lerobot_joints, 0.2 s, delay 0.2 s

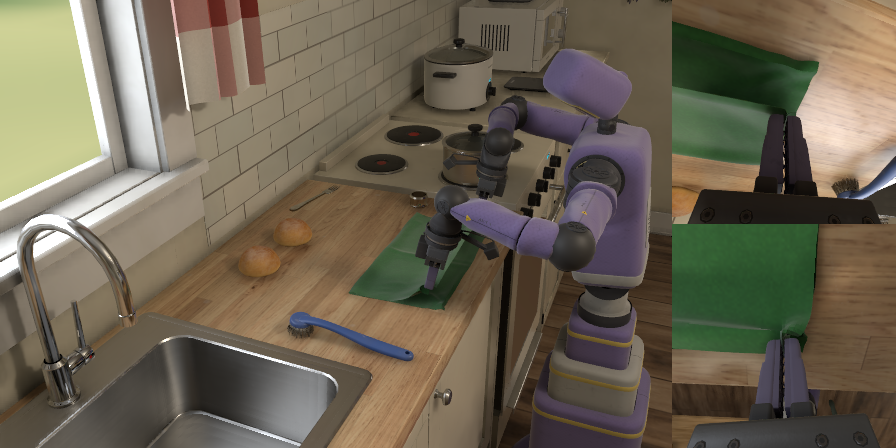R joints 105 13 -89 114 -92 90 -89, 305 38 53, 20 2 -98, 17 -99 1, 2. L joints 102 96 -86 109 88 -89 23, 305 387 52, 20 3 -98, -18 98 0, 2. Torso joints 318. Camera -70 1493 759, 42 -79 -44, -90 -44 -5
{"right_j1.pos": 105.3, "right_j2.pos": 13.0, "right_j3.pos": -88.8, "right_j4.pos": 114.1, "right_j5.pos": -92.4, "right_j6.pos": 90.2, "right_j7.pos": -88.6, "right_grip.pos": 2, "left_j1.pos": 102.2, "left_j2.pos": 96.0, "left_j3.pos": -86.0, "left_j4.pos": 109.1, "left_j5.pos": 88.0, "left_j6.pos": -88.7, "left_j7.pos": 23.2, "left_grip.pos": 2, "t1.pos": 317.7}

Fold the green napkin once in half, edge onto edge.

{"right_j1.pos": 108.1, "right_j2.pos": 3.0, "right_j3.pos": -92.5, "right_j4.pos": 105.9, "right_j5.pos": -88.3, "right_j6.pos": 98.7, "right_j7.pos": -89.3, "right_grip.pos": 0, "left_j1.pos": 101.9, "left_j2.pos": 98.6, "left_j3.pos": -86.0, "left_j4.pos": 111.6, "left_j5.pos": 88.0, "left_j6.pos": -88.2, "left_j7.pos": 23.1, "left_grip.pos": 1, "t1.pos": 317.7}
